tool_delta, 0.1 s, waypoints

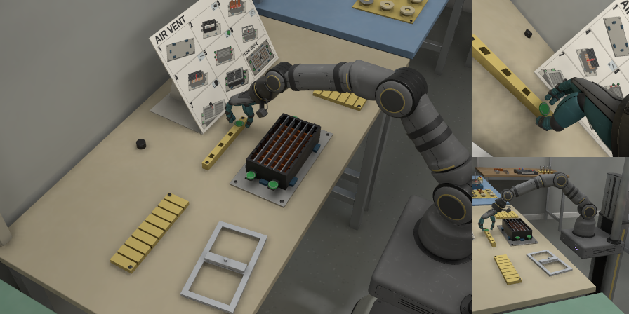R -7 1028 1151, -3 100 2, -87 -4 50, 35, tips 12 16 104, 20 63 106, 6 63 105. Base. Camera 1922, -1 71 70, 100 2 0

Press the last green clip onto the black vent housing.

R500500502500500500499t500500500i500500500m500500500 B499499500
